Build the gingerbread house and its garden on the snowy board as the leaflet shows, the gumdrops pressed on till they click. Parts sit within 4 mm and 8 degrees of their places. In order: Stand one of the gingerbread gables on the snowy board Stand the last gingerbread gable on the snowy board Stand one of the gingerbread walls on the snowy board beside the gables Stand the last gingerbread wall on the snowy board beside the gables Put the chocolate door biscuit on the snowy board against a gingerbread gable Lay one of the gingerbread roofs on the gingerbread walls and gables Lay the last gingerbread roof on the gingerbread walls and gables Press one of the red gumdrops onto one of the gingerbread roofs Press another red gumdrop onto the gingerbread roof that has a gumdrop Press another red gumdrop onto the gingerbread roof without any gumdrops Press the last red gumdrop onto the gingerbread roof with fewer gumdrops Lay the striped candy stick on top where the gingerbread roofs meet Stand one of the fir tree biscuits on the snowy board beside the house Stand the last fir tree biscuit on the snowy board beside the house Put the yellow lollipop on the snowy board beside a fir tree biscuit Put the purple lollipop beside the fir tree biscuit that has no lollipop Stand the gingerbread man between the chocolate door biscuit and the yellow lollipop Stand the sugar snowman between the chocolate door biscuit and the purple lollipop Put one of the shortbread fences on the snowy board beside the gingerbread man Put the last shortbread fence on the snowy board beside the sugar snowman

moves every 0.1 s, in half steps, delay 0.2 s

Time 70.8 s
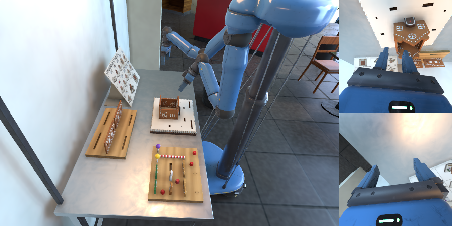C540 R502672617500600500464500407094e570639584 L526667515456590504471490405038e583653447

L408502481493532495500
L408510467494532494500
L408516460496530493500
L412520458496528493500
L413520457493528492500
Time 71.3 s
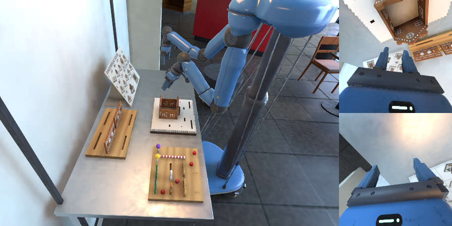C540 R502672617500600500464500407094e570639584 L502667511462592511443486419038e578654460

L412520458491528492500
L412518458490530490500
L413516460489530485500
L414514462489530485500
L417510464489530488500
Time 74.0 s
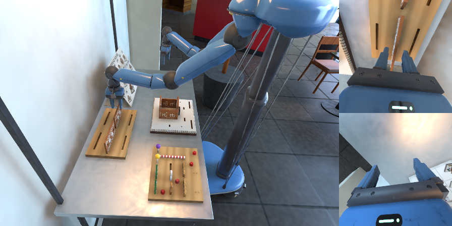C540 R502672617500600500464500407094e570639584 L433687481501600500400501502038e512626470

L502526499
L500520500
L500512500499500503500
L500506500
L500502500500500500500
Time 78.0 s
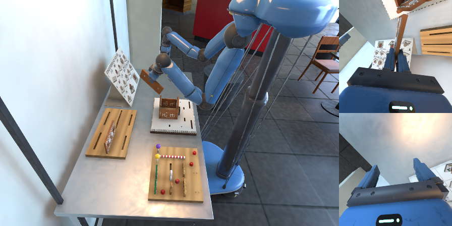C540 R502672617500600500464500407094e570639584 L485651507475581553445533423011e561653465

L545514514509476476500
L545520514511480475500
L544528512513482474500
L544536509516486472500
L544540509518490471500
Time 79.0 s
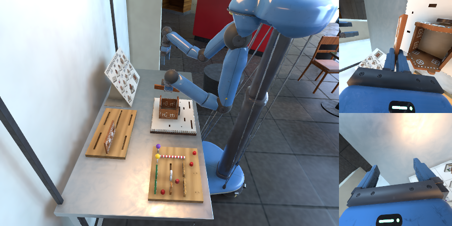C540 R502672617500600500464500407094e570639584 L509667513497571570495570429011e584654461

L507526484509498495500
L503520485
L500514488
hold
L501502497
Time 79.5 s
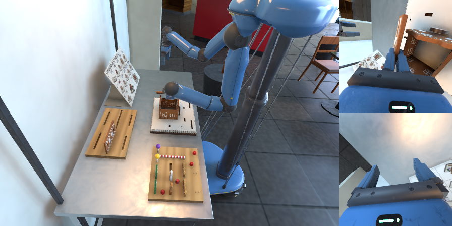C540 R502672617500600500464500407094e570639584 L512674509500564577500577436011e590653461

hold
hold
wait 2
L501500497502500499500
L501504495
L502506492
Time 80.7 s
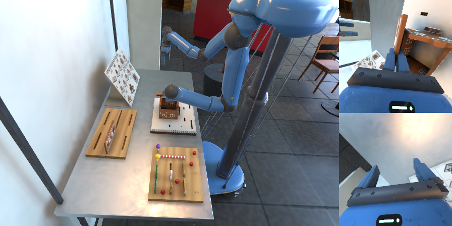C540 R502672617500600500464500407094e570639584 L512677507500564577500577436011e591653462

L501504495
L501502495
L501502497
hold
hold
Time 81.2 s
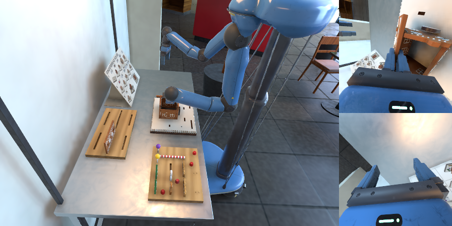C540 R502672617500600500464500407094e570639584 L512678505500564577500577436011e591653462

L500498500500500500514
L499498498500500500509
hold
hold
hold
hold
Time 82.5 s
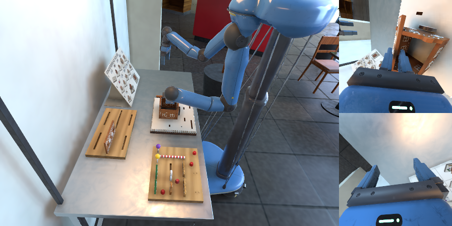C540 R502672617500600500464500407094e570639584 L512675501500564577500577436020e590653463

L480460502493496504500
L483458519491498505500
L496466530494500501500
L509478536
L504490548503502498500
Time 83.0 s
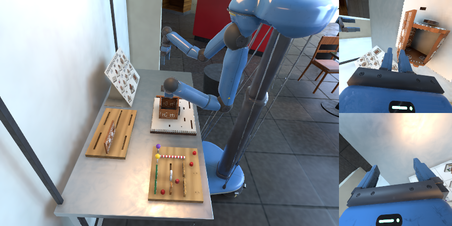C540 R502672617500600500464500407094e570639584 L508664501497568573499573432020e585654462

L494500559508502498500
L485506562508502498500
L483508558508502498500
L487506542
L494504522503500498500
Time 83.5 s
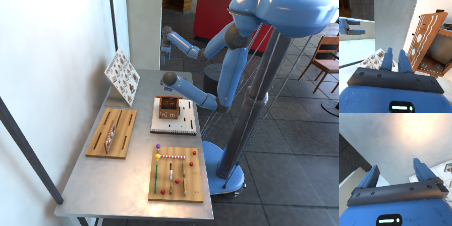C540 R502672617500600500464500407094e570639584 L507663516499565576499576435020e582654461

L499502510
L499500503
hold
hold
hold
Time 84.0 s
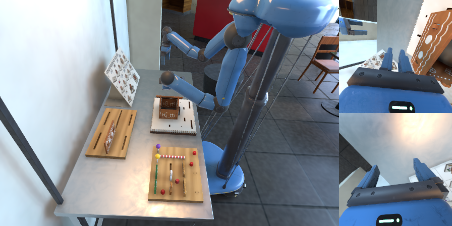C540 R502672617500600500464500407094e570639584 L506664520500564577500577436020e580654461

B500500499
B500500492
B500500479
B500500465
B500500452
B500501442
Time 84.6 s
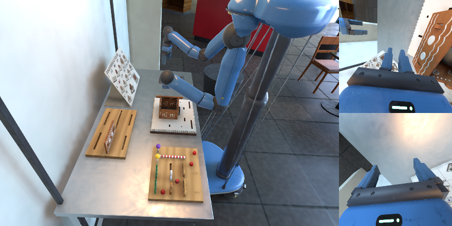C540 R505672620500600500461500408094e573639585 L506664523503564577498577436020e578654462

B501501435
B501500431
B500500430
B500501434
B500501441
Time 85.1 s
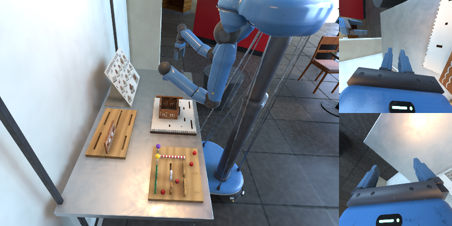C540 R534672642500600500441500419094e592639593 L513664548520564574484577438020e569654472

B500500451
B500500462
B501500477
B500500491
hold
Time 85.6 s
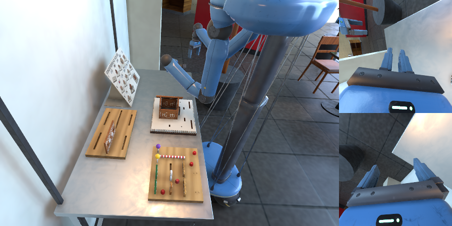C540 R564672656500600500426500433094e610639595 L525664568535564569471577443020e563654482

hold
hold
hold
hold
R500502500 L500502500
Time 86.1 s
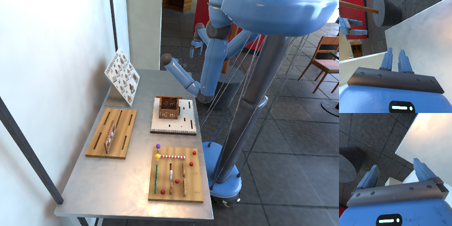C540 R567672656500600500425500434094e612639595 L525664569536564568471577443020e563654482

R500512500e500512500 L500512500e500512500
R500526500e500528500 L500526500e500528500
R500534500e500536500 L500534500e499538502
R500530500e500532500 L500530500e499534502
R500518500e500520500 L500516500e500520500
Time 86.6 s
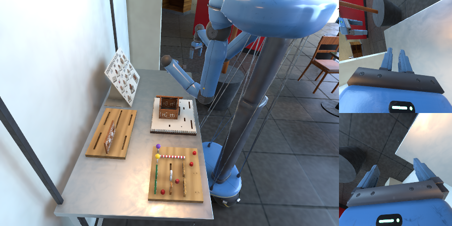C540 R567675656500600500425500434094e612642595 L525667569536564568471577443020e563657482

L500504500
hold
hold
hold
hold
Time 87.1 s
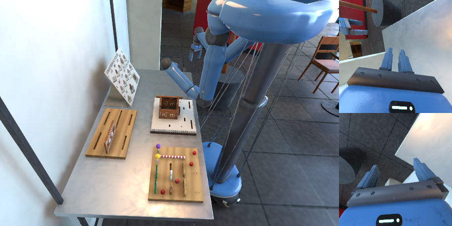C540 R566680657500600500425500434094e612646596 L525671569536564568471577443020e563662482

L496502495500500504500
L492502490499500509500
L486502481497502512500
L479502473495502518500
L472502463493502526500
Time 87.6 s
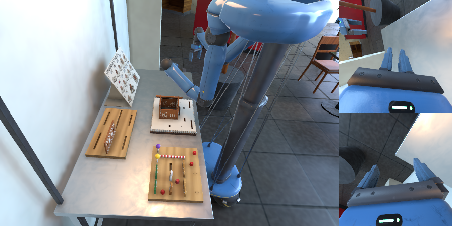C540 R566680657500600500425500434094e612646595 L524672568534565568468576443020e563662482

L467502455492504531500
L464502449491504532500
L462502445488504533518
L459500441486504534500
L458498440484506532500
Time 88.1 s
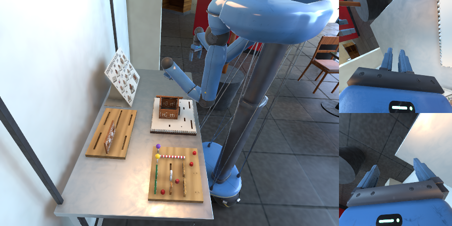C540 R567680656500600500425500434094e612646595 L516672557518576563449562440020e566661481

L455496436484506532500
L451494431484506532500
L446496428482508531500
L442496427482510531500
L435498423481512530500
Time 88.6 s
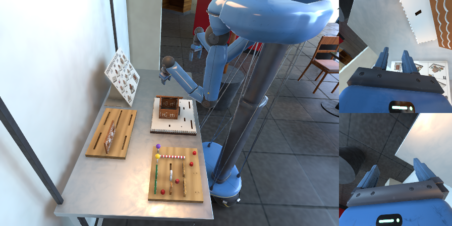C540 R567680657500600500425500434094e612646595 L504672540496586552430534437038e569661480

L432500421480514528500
L430504420478516524500
L430508420474514522500
L432512421471514519500
L434514425467514515500
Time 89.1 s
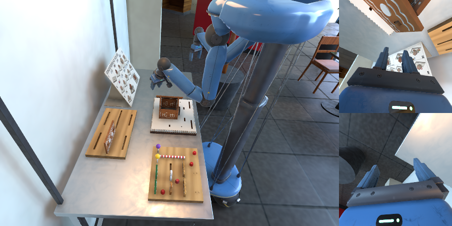C540 R567680656500600500425500434094e612646595 L486671518478590538417503444038e565662483

L441514429466512509500
L447512435465510506500
L452512441465508503500
L456510446464508501500
L459508450463508498500
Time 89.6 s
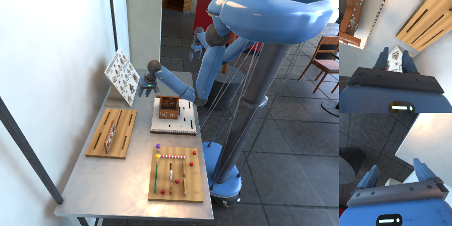C540 R567680656500600500425500434094e612646595 L469675498470594514412478458038e554661485

L459506453463506495500
L461504456464504493500
L465504459464502493500
L466502460465502492500
L468500461466502490500
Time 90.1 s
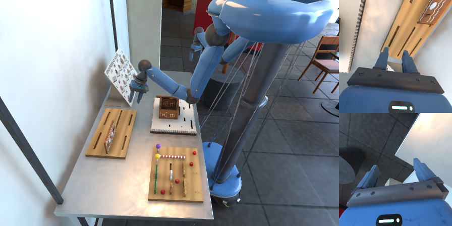C540 R567680656500600500425500434094e612646595 L457677484473595483409469473038e543660486

L470500465466500490500
L472502466464500489500
L472502466465500487500
L472500466467500488500
L474500467466500486500
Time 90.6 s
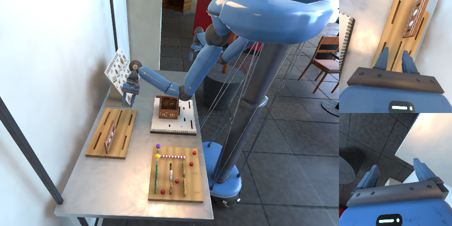C540 R567680656500600500425500434094e612646595 L448678474481586452406471485038e533657489

L477500469468500484500
L476498471468502487500
L476500471468502487500
L478500472468502484500
L477500473469504482500
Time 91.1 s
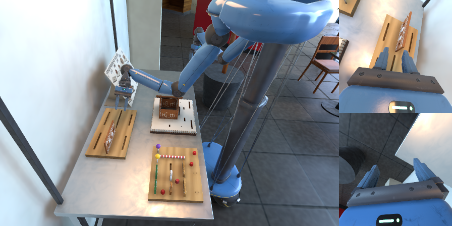C540 R566680656500600500425500434094e612646595 L441678465492568427402480493038e523653492

L478504474470504483500
L479506477472504484500
L483512482478504486500
L487516487485506490500
L495518492492504495500
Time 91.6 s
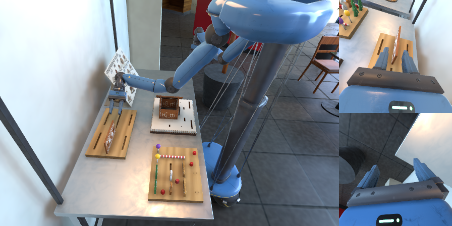C540 R566680656500600500425500434094e612646595 L434679457498544410400495499038e514648494

L499518497
L500510500
hold
hold
L499508497
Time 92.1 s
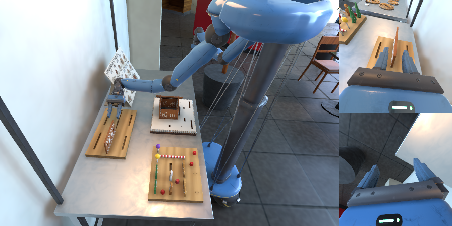C540 R567680656500600500425500434094e612646595 L433684456498537407400500502038e511646494

L500518493
L499530487499500502500
L500540486
L500540486
L500534488
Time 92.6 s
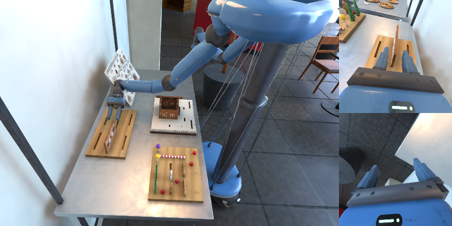C540 R567680657500600500425500434094e612646595 L432688454498537407400500502038e509645494

L499522490
L501512491
L500504493
L499502497
L500500500
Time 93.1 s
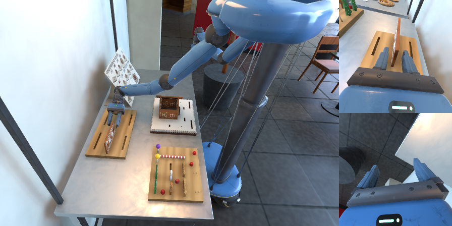C540 R566680656500600500425500434094e612646595 L432696451498537407400500502038e506643493

L500498500502500501462
hold
L502500501
hold
hold
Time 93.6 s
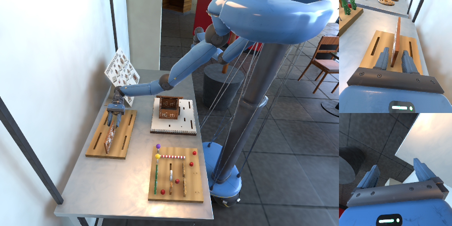C540 R566680656500600500425500434094e612646595 L432696450498538407400499502031e507643493

hold
hold
L500492500
L500484500
L501476498
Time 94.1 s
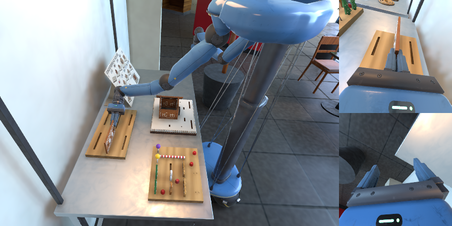C540 R567680656500600500425500434094e612646595 L432696451498538407400499502007e507643493

L501468498
L500456500
L500450500498500499500
L500448500
L501450498
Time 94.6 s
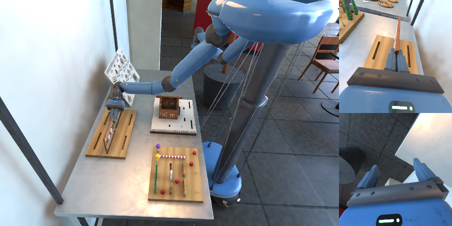C540 R566680656500600500425500434094e612646595 L432687451498538408400499502007e510646492

L503462499
L503478499
L500488500
hold
hold
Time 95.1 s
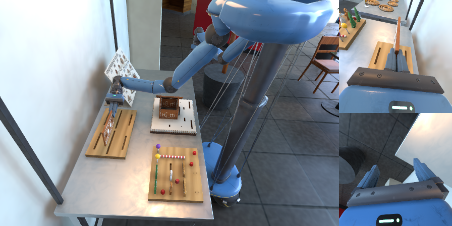C540 R567680656500600500425500434094e612646595 L433677451498538408400500502007e512647492

L500500500
R500498500 L500498500
R501490498e500490500 L500490500e500492500
R501474498e500476500 L500476500e500476500
R502460501e500464500 L501460498e502464501
R502450501e499458502 L503450499e503462499
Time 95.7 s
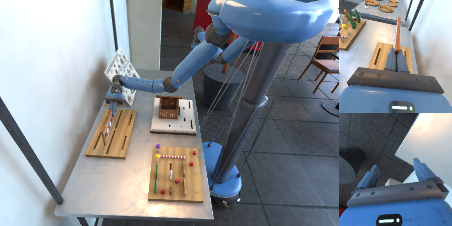C540 R566678656500600500425500434094e612646595 L432676451498538407400500502007e512647492

R501452498e499458502 L503452499e502460501
R500456500e500458500 L500454500e500460500
R500460500e500460500 L500458500e500460500
R500462500e500460500 L500460500e500460500
R500464500e501460498 L500464500e500460500
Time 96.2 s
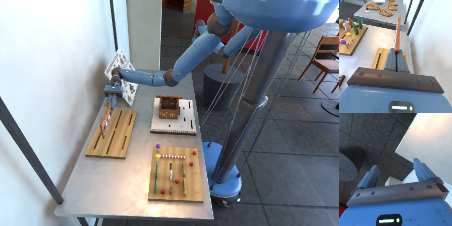C540 R566665656500600500425500434094e612635596 L432663450498538407400500502007e512636492

R503472499e502462497 L500472500e500460500
R503486499e502478497 L502484501e500474500
hold
R500500500 L500500500
hold
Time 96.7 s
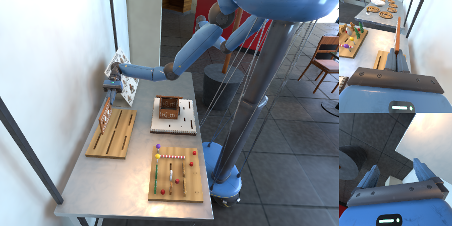C540 R567658656500600500425500434094e612625595 L432656451498538407400500502007e512626492

hold
hold
B497499506
B491498519
B484496534
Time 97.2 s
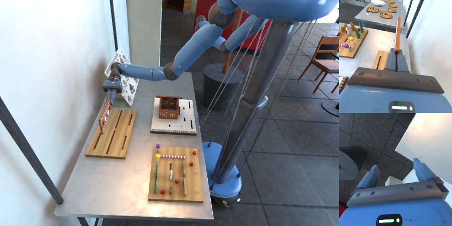C540 R566659656500600500425500434094e612625595 L432656450498538407400500502007e512626492

B478494546
B473492556
B470491564
B468490569
B467490571
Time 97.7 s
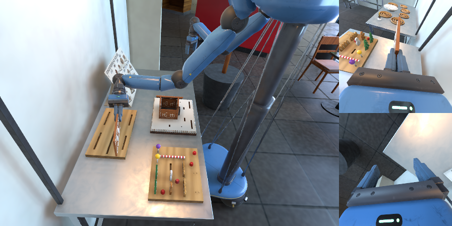C540 R551659640500600500437500423094e607625589 L454656415514538408401500485007e523626472

B468490569
B470490565
B473492558
B478494548
B484496535
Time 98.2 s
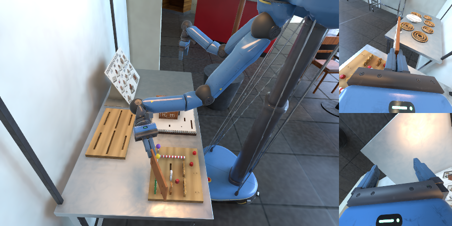C540 R535658611500600500459500409094e602625576 L499656367537538415408500460007e551626441

B491497521
hold
hold
hold
hold
